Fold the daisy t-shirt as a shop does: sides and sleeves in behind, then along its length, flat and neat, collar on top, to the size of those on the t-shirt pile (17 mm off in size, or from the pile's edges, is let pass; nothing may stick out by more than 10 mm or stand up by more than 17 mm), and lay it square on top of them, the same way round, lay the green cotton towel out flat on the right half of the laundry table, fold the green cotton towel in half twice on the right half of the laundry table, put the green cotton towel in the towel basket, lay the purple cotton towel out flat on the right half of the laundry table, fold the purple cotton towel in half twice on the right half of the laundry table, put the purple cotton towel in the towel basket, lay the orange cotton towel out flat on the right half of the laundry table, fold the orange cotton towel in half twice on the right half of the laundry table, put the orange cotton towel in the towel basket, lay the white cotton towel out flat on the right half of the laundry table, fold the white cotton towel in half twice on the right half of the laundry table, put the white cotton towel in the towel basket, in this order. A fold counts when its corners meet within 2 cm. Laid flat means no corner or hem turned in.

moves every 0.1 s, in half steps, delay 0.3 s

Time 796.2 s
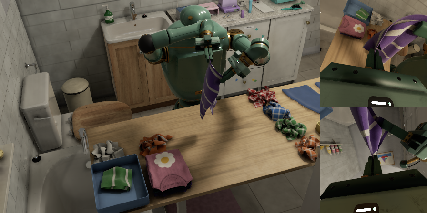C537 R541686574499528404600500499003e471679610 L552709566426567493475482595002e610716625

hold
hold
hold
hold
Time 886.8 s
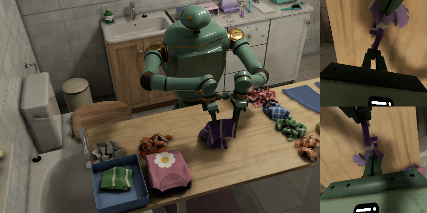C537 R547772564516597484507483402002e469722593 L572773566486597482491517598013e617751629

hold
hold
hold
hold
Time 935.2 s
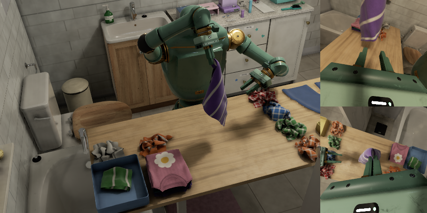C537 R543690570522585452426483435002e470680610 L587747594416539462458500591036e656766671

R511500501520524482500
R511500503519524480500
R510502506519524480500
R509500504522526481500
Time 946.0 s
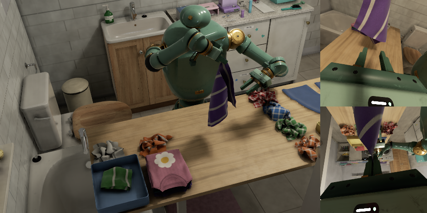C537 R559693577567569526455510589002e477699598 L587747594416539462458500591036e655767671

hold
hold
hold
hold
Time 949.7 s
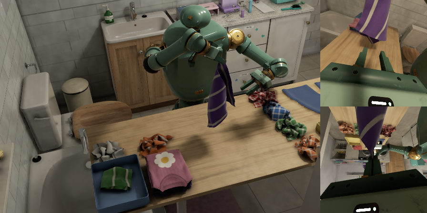C537 R556693579567569527447517583002e475701598 L587747593414538465462500593036e654767669

R478508510486484494500 L497504497500508500500
R479510514486484496500 L495502497498508501500
R478510517488486495500 L495502497499508502500
R473510516488486495500 L493504496499510504500
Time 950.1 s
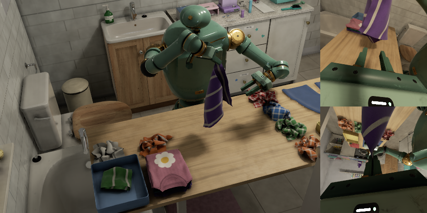C537 R552695581567569527440528574002e471705596 L587749593412536470468499595036e654767668

R469512517486486494500 L488504493499512502500
R466514518486484494500 L478506489499514502500
R464514518488486495500 L474506489499514504500
R464514518491486496500 L472504489499514504500
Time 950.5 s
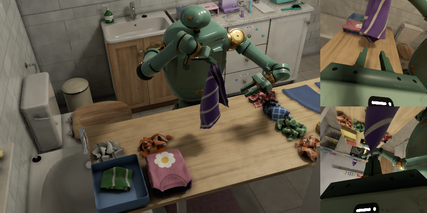C537 R547698584567569527434538565002e466709596 L586749592409534476475499597036e652768665

R464516518491488496500 L470504488501514502500
R466516518489488497500 L468504488501512502500
R473512516491490496500e484524500 L473502491499510502500
R483506513495494497500e497524497 L482500495499506502500
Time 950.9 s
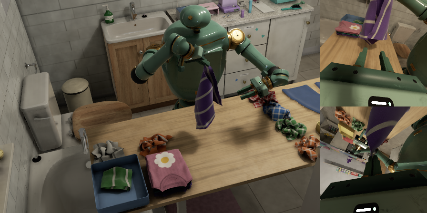C537 R539701588567569528429546554002e459714596 L580751589406532486485500599036e647768659

L491500498
R499500502
R499498502498498501500
hold
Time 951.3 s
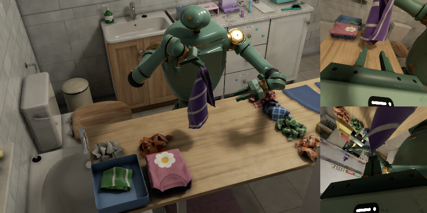C537 R534704591567569528428551548002e454719596 L575751587405530492492500600036e643768654

hold
hold
hold
hold
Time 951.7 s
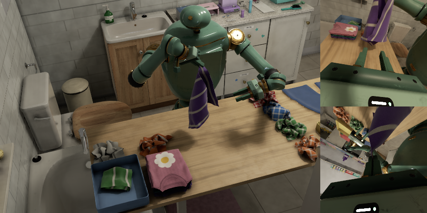C537 R534704591566570528427551547002e454719596 L575751587405531492492500600036e643768654

hold
L500498500
hold
hold
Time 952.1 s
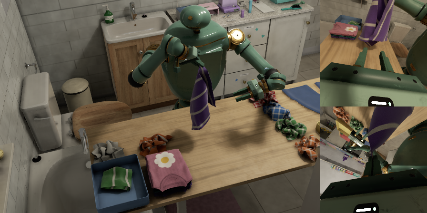C537 R534704591566570528427551547002e454719596 L575751587405531492491500600036e643768654

hold
hold
hold
hold
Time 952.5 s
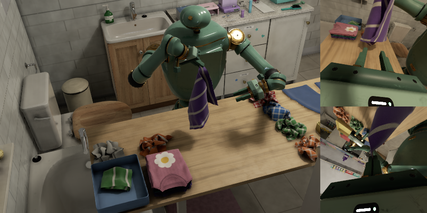C537 R534704591566570528427551547002e454719596 L575751587405531492491500600036e643768654

hold
hold
hold
hold
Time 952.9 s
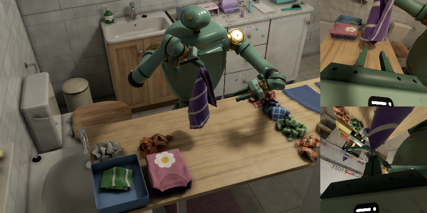C537 R534704591566570528427551547002e454719596 L575751587405531492491500600036e643768654

hold
hold
hold
hold
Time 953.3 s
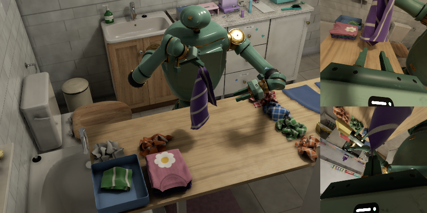C537 R534704591566570528427551547002e454719596 L575751587405531492491500600036e643768654

hold
hold
hold
hold
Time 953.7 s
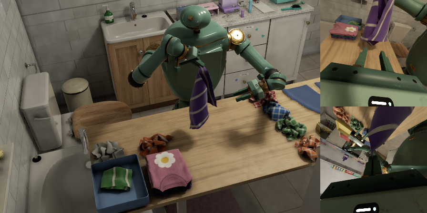C537 R534704591566570528427551547002e454719596 L575751587405531492491500600036e643768654

hold
hold
hold
hold
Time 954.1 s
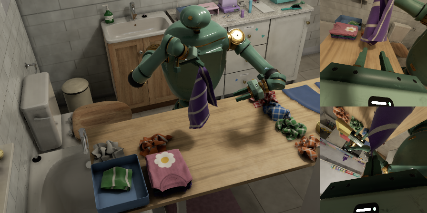C537 R534704591566570528427551547002e454719596 L575751587405531492491500600036e643768654

hold
hold
hold
hold
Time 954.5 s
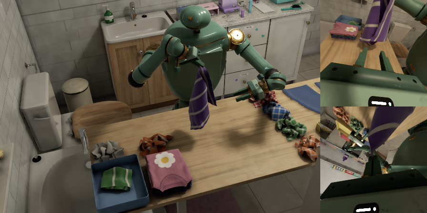C537 R534704591566570528427551547002e454719596 L575751587405531492491500600036e643768654

hold
hold
hold
hold
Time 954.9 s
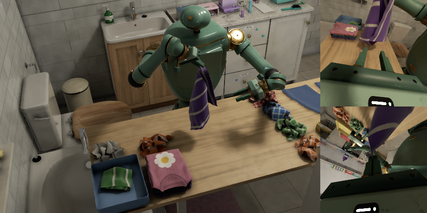C537 R534704591566570528427551547002e454719596 L575751587405531492491500600036e643768654

hold
hold
hold
hold
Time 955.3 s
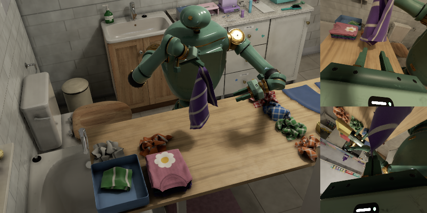C537 R534704591566570528427551547002e454719596 L575751587405531492491500600036e643768654

hold
hold
hold
hold
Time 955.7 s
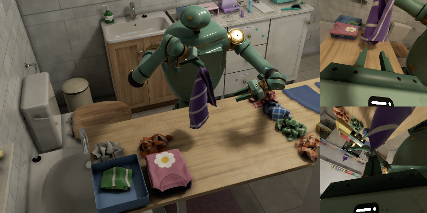C537 R534704591566570528427551547002e454719596 L575751587405531492491500600036e643768654

hold
hold
hold
hold
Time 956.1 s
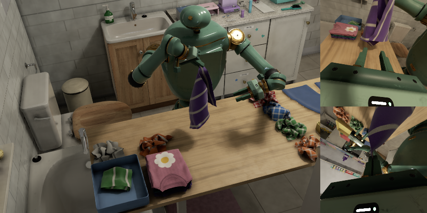C537 R534704591566570528427551547002e454719596 L575751587405531492491500600036e643768654

hold
hold
hold
hold
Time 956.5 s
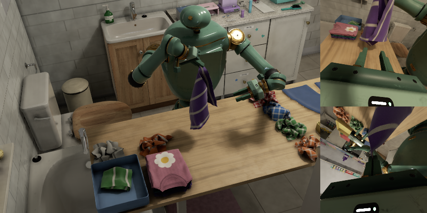C537 R534704591566570528427551547002e454719596 L575751587405531492491500600036e643768654

hold
hold
hold
hold
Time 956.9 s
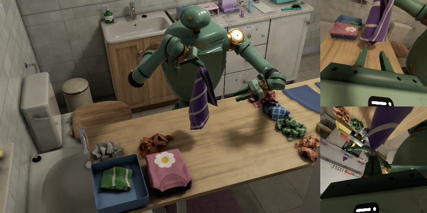C537 R534704591566570528427551547002e454719596 L575751587405531492491500600036e643768654

hold
hold
hold
L498500501500502500504
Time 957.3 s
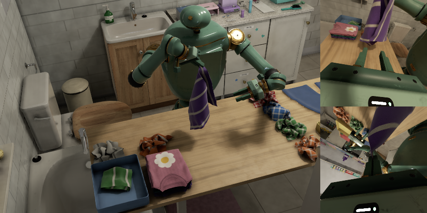C537 R534704591566570528427551547002e454719596 L575751587405531492491500600036e643768654

L492502494500506500500
L483504484501510502500
L471508479501516504500
L465510481499520504500
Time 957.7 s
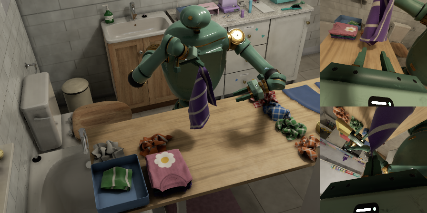C537 R534704591566570528427551547002e454719596 L575751587405530493493500600040e642768654

L464508483499520504500
L467506484501520504500
L471504485501520504500
L474504489501520504500
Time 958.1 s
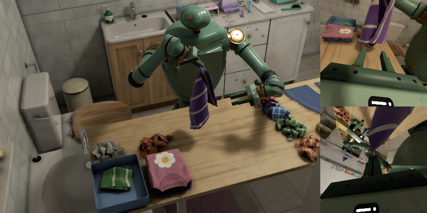C537 R534704591566570528427551547002e454719596 L569753583404528505505499600040e636766646

L476504494499520502500
L475504499499518502500
L471504508501516502500
L467506517501514502500
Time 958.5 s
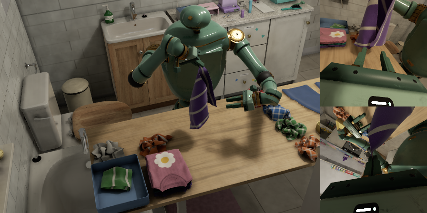C537 R534704591566570528427551547002e454719596 L562755580405525520521499598040e627762638

L468506519501510502500
L471506516
L474506511500502500500
L475506509
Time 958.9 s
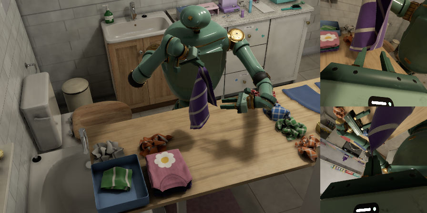C537 R534704591566570528427551547002e454719596 L556756582408523531532500595040e621759634

L479504508
L485502506
hold
hold
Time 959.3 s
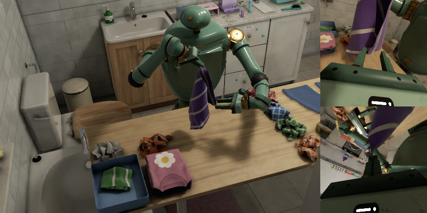C537 R534704591566570528427551547002e454719596 L551757584408523533534500594040e619762634

hold
hold
hold
hold
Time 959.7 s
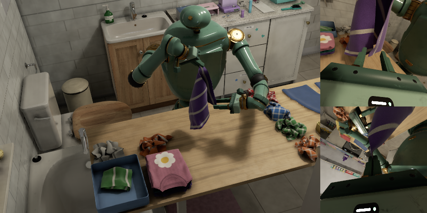C537 R534704591566570528427551547002e454719596 L549758584408523533534500594040e618763634

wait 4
L498498499500500500495
L496498495
L496498493500500500495
L494496493500500500495
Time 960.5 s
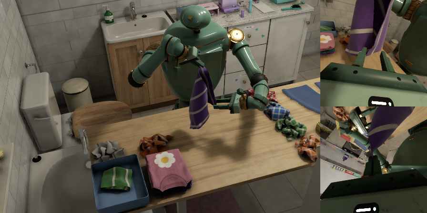C537 R534704591566570528427551547002e454719596 L549758584408523533534500594040e618763634

L494496493500500500495
L495500495500500500495
L498500499500500500495
L500500500500500500495
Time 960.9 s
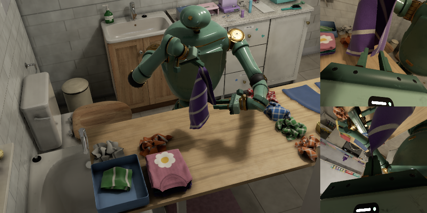C537 R534704591566570528427551547002e454719596 L549757583408522533534499594030e616761633

L500500500500500500495
L500500500500500500495
L501498502500500500495
L501498502500500500495
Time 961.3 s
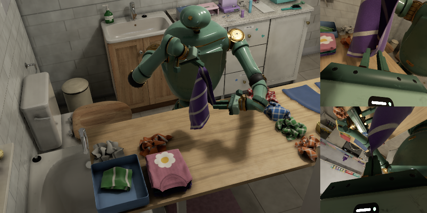C537 R534704591566570528427551547002e454719596 L548757582408522533534499594020e615761633

L501498502500500500496
L501500502500500500497
hold
L498498501500500500497
